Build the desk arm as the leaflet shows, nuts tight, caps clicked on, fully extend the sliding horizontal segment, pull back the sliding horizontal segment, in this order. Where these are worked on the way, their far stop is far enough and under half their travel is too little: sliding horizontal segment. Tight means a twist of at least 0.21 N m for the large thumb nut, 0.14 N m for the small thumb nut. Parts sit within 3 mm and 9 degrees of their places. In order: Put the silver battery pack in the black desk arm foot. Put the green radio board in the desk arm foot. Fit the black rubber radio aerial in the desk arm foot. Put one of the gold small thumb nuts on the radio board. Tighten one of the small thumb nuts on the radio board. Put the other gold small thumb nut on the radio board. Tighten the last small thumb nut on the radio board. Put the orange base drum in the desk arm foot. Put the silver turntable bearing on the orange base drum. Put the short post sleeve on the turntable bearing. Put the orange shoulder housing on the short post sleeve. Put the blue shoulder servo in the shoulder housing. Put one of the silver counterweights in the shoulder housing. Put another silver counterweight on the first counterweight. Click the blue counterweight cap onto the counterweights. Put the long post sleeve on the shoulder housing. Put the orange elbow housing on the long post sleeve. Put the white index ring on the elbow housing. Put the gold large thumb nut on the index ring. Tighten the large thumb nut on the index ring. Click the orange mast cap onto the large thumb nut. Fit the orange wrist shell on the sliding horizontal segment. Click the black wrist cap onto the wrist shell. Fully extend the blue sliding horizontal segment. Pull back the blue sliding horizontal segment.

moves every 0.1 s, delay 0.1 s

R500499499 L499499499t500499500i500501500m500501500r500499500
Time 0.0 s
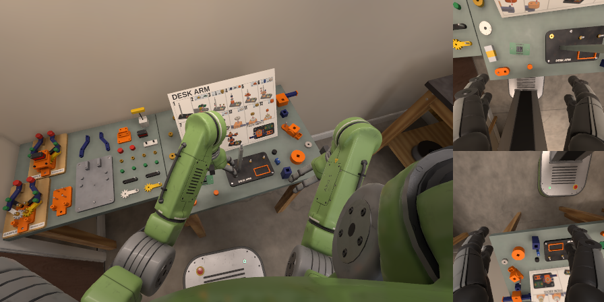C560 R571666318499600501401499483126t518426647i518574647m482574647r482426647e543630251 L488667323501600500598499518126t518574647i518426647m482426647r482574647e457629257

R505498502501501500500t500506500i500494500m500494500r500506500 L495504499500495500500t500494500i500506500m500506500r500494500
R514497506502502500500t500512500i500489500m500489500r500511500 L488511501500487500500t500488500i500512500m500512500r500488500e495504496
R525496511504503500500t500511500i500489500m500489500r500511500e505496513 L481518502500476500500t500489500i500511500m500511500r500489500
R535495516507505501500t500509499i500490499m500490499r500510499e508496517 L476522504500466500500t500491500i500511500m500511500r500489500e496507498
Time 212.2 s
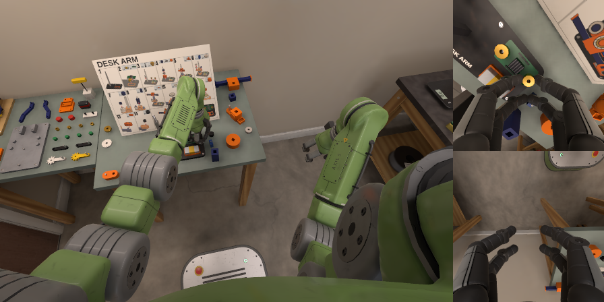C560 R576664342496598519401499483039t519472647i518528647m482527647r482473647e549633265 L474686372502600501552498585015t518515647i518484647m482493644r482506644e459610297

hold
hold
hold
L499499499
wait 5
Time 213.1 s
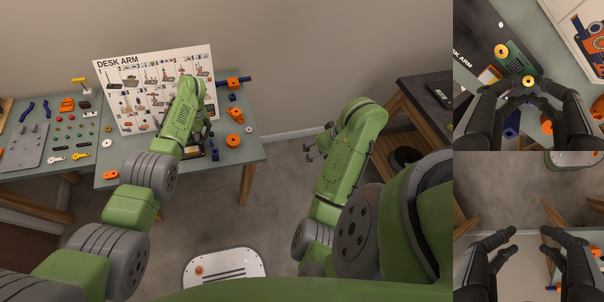C560 R576664341496598519401499483039t519472647i518528647m482527647r482473647e549633265 L475686373502600501552498585015t518515647i518483647m482492644r482506644e459609297

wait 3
L499500498t500495498i500506498m500501499r500499499
L498501497t500499500i500501500m500501500r500499500
L498502497499500500500t500501500i500499500m500499500r500501500
Lt500501500i500498500m500498500r500502500
Lt500501499i500497500m500497500r500503500
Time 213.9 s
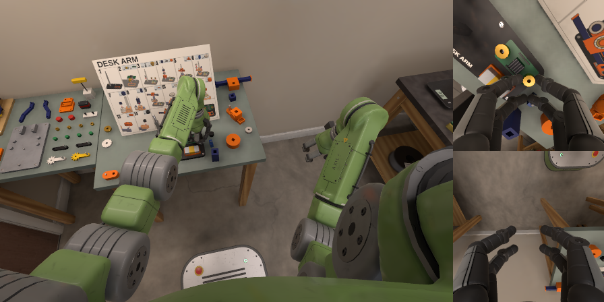C560 R576664342496598519401499483039t519472647i518528647m482527647r482473647e549633265 L474686372502600500552499585018t518518648i518484647m482491644r482507644e459609298

Lt500502499i500496500m500497500r500503500
Lt500503499i500493500m500493501r500508501
Li500492501m500492502r500509502
Lt500501500m500493502r500508502
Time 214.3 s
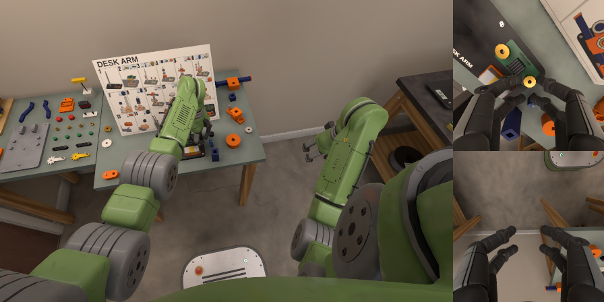C560 R576664341496598519401499483039t519472647i518528647m482527647r482473647e549633265 L474687372502600500552499585026t518521647i518479646m482485645r482514645e459609297

Li500495501r500506502
L500496499i500501500m500497501
L500492498500500501500t500499500i500504500
L501488498
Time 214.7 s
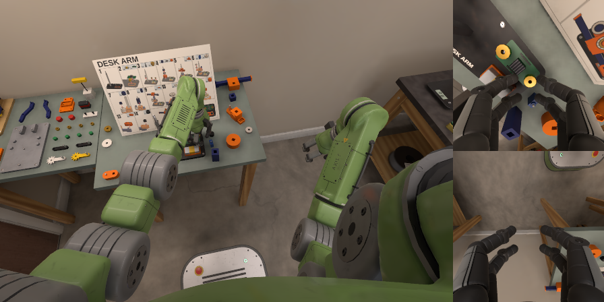C560 R576664341496598519401499483039t519472647i518528647m482527647r482473647e549633265 L474685372502600500552499585028t518521647i518477647m482480646r482520646e459609297

L501487498
L500488499
L499493498
hold
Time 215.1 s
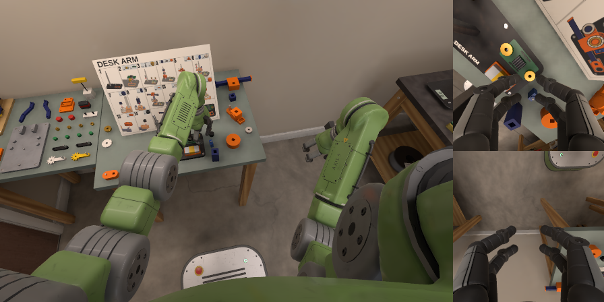C560 R576664341496598519401499483039t519472647i518528647m482527647r482473647e549633265 L475681372501600500552500585025t518520647i518479647m482480647r482520647e459608297

hold
hold
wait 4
L500498503501476500500t500495500i500506499m500505500r500495500
L502497507502452501500
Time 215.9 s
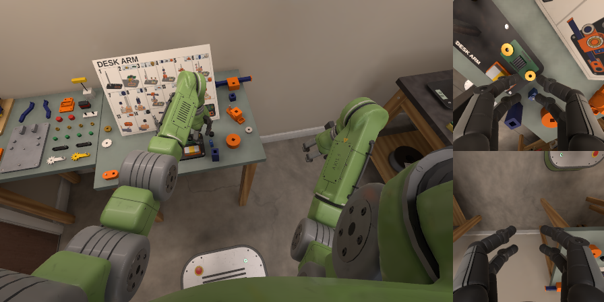C560 R576664341496598519401499483039t519472647i518528647m482527647r482473647e549633265 L475681372501600500543500590022t518519647i518481647m482481647r482519647e459608297

L502497509501440501500t500495500i500506500m500505500r500495500
L500499509500440500500t500495500i500505500m500505500r500495500
L497499508500440500500t500499500i500501500m500501500r500499500
L495500507501440500500t500493497i500510496m500511496r500490496
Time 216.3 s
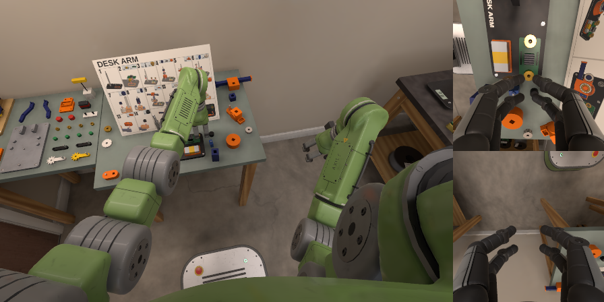C560 R576664341496598519401499483039t519472647i518528647m482527647r482473647e549633265 L474681377499600501460499592010t518513647i518487647m482487647r482513647e460609301

L493499506501440500500t500498500i500502500m500502500r500498500
L492499504500440500500t500495499i500507498m500507498r500493498
L491498503500440500500t500491496i500513494m500512494r500487494
L491500501500440500500t500502501i500498501m500498501r500502501
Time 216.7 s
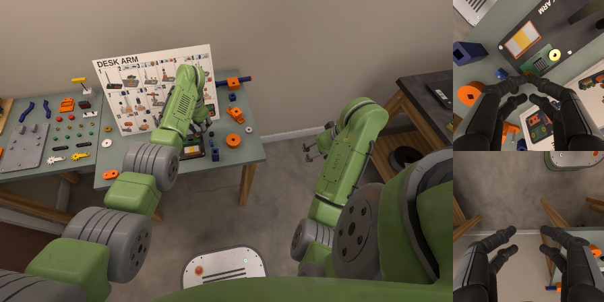C560 R576664341496598519401499483039t519472647i518528647m482527647r482473647e549633265 L471681380499600500405499531000t518507645i518494644m482494644r482506644e459609303

L491500500501440500500
L491500498501440500500
L491499495500440500500
L491500494500444500500
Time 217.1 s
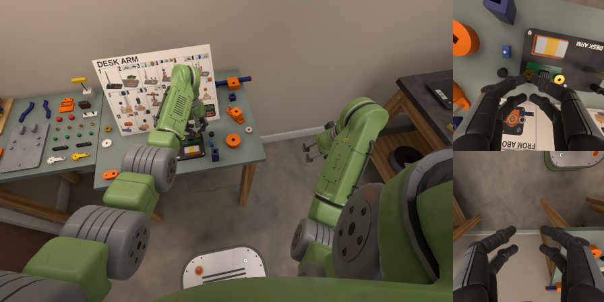C560 R576664341496598519401499483039t519472647i518528647m482527647r482473647e549633265 L466681379499600499414498449005t518511647i518490646m482490646r482510646e457612302

L494507495500467500500
L498514497500494500500
L502511500500524500500
L504507502500545500500
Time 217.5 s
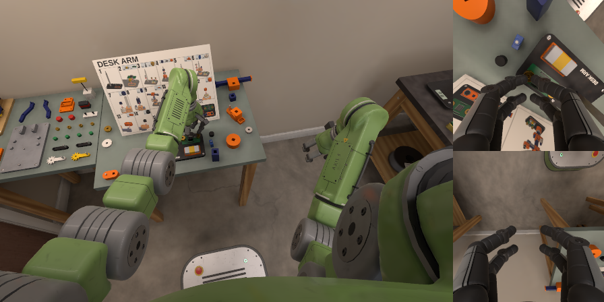C560 R576664342496598519401499483039t519472647i518528647m482527647r482473647e549633266 L466684379499600499424499435004t518511647i518491645m482490646r482510646e457613302

L506506501500556500500i500498502
L507506499500559500500i500497502e505492504
L508506497500559501500
L508506496500559501500i500497502
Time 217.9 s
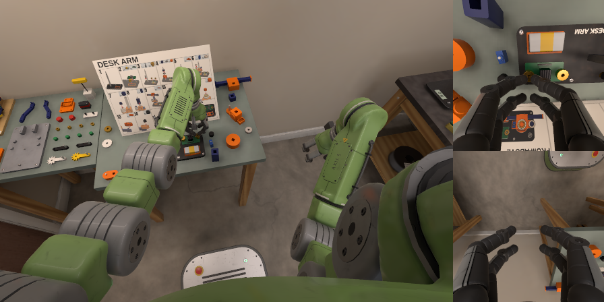C560 R576665342496598519401499483039t519472647i518528647m482527647r482473647e549634266 L469685381499600500400499509004t518510646i518490645m482490646r482510646e458610304

L507506494500559500500i500497503
L506506492500559500500i500496503
L504506491500558500500
L503506490500558500500i500496503
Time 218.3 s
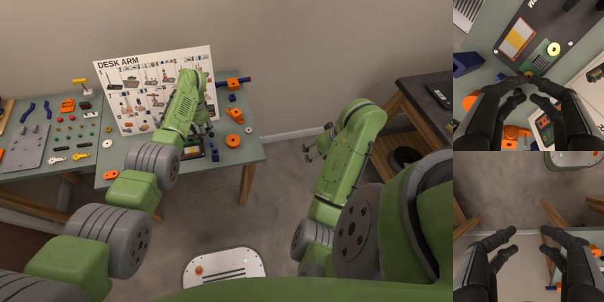C560 R576665342496598519401499483039t519472647i518528647m482527647r482473647e549634266 L473684379499600501437499578005t518511647i518490645m482490646r482510646e460610303

L501506489500559500500
L499506488500559500500i500496504
L497506488500559500500
L495507488500559500500
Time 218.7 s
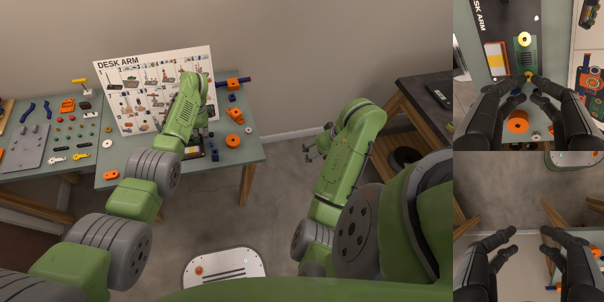C560 R576664342496598519401499483039t519472647i518528647m482527647r482473647e549634266 L475684375500600501514499599005t518511647i518490646m482490646r482510646e460611300

L493507489500559500500i500495503
L491507491500559500500i500494503
L490507493500558499500
L490507494499558499500i500493503
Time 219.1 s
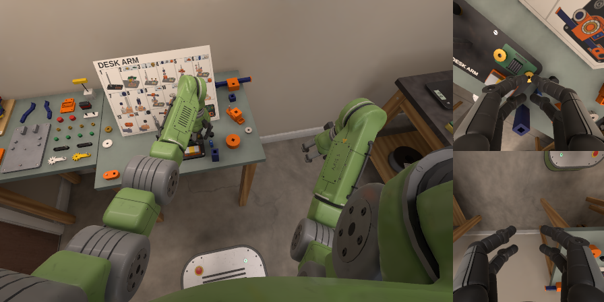C560 R576664342496598519401499483039t519472647i518528647m482527647r482473647e549634266 L473684371501600501581499558004t518511647i518491646m482490646r482510646e458612296

L489507495499559500500i500492503
L489506497499559500500i500491504
L490506499499559500500
L491504500499554500500i500489505
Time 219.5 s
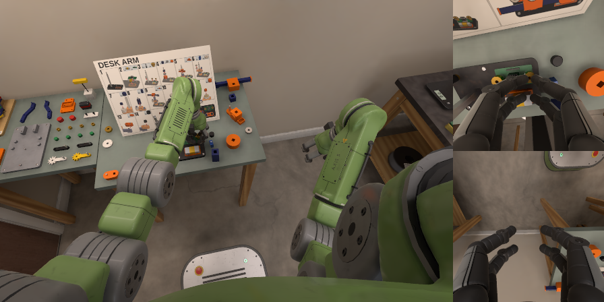C560 R576664342496598519401499483039t519472647i518528647m482527647r482473647e549634266 L469685370501600500598499481003t518511647i518492645m482490646r482510646e457611295

L495497499499533500500
L499490498499507500500i500488505
L503491497500477500500
Re500501500 L507495496500456500500i500502498e503500499
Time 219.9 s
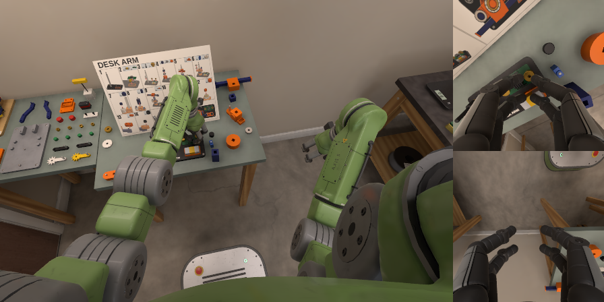C560 R576665341496598519401499483039t519472647i518528647m482527647r482473647e549634265 L469682369501600500594499466014t518511647i518481650m482490646r482510646e457610293

L508499497500445500500i500507497e504502501
L508498499500443500500i500507497e504502503
L508499501500442500500
L508499504500443500500
